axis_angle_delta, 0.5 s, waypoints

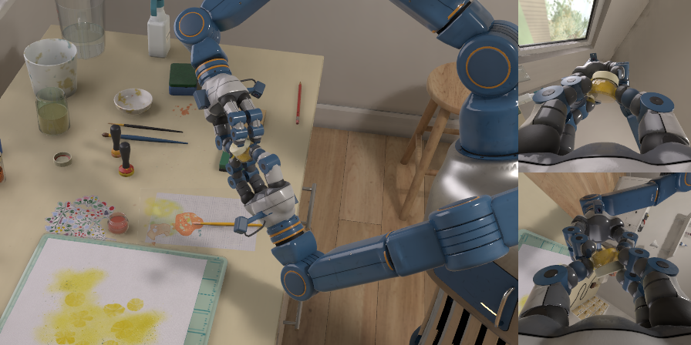R 465 -335 259, 17 85 -50, -5 51 86, 28, tips 0 -25 115, 17 25 117, -16 26 118. L 464 -299 237, 4 -74 67, -6 67 74, 26, tips 0 24 116, 15 -24 117, -15 -24 117. Camera 1175 610 1142, -49 -61 -63, -80 60 5

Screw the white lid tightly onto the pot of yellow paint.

right position: 0.1 0.1 0.0; rotation: 0.31 0.53 -0.79 0.5; gripper: 3.4; thumb: 0.0 -0.4 0.2; index: -0.3 0.3 0.0; middle: 0.1 0.0 0.0
left position: 0.0 -0.1 0.1; rotation: -0.65 0.22 -0.73 0.5; gripper: 1.1; thumb: 0.0 -0.5 -0.2; index: -0.3 0.4 -0.1; middle: 0.1 0.7 -0.4
